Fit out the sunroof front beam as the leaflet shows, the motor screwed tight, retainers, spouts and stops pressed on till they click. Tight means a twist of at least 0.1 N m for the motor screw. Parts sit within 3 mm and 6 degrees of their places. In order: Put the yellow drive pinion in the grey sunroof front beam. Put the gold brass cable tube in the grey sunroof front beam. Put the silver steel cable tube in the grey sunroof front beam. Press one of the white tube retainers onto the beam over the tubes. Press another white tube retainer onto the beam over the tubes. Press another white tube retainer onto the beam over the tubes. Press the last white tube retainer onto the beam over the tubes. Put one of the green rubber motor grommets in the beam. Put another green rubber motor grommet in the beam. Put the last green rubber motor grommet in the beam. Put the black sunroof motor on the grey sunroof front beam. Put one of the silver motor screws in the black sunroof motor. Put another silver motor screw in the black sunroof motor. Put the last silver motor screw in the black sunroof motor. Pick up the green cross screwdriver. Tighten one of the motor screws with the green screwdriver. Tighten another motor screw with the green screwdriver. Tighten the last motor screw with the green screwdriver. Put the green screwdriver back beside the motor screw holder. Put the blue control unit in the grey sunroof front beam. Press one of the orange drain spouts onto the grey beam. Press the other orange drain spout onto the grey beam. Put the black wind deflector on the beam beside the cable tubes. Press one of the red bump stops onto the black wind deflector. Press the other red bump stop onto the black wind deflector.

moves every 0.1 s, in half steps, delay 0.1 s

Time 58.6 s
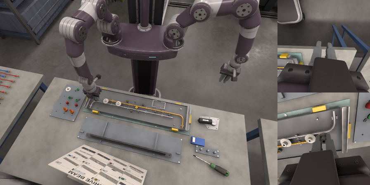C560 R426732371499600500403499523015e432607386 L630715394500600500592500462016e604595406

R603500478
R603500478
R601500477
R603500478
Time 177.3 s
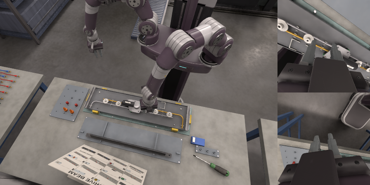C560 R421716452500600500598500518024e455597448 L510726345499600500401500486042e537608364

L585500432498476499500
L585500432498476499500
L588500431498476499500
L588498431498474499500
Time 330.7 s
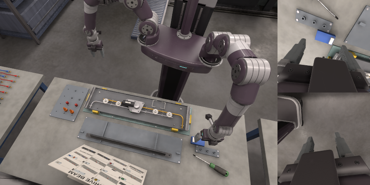C560 R420716452500600500401500511058e452596448 L586727303500600500401501513094e589606329

L496522515502514501500
L501514506
hold
L502498501500500500500
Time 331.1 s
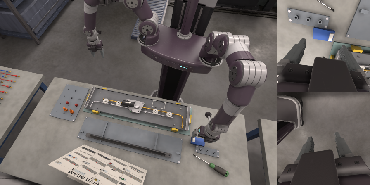C560 R420716452500600501401500511058e452596448 L584731306500600500403500524094e587608329

hold
hold
L503520502
L503544502
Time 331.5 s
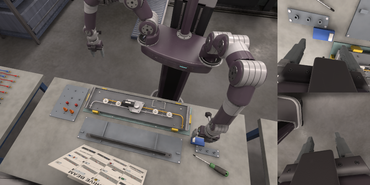C560 R420716452500600500401500511058e452596448 L584731306500600500403500524094e587608329

L503560502
L503566502
L503560502
L502548501
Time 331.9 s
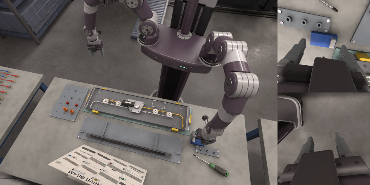C560 R420716452500600500401500511058e452596448 L585745306500600501403500524094e587620325

L500534503
L502522501
L502512501
hold
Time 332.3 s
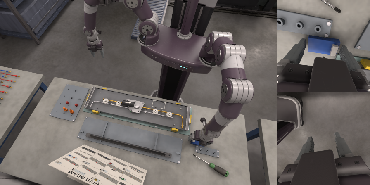C560 R420716452500600500401499511058e452596448 L585752306500600501403500524094e587628323

hold
L502498501500500500460
L502498501500500500460
L502498501500500500460
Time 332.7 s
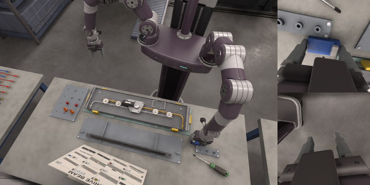C560 R420716452500600500401500511058e452596448 L584752306500600500403500524080e586628323

L502498501500500500490
L502498501500500500490
L502498501500500500490
hold
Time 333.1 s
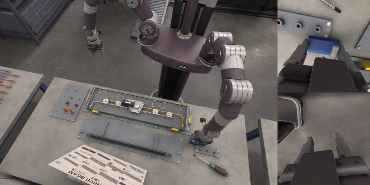C560 R420716452500600500401500511058e452596448 L584752306500600501403500524079e586628323

hold
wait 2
L504476501
L504450501
L502426501
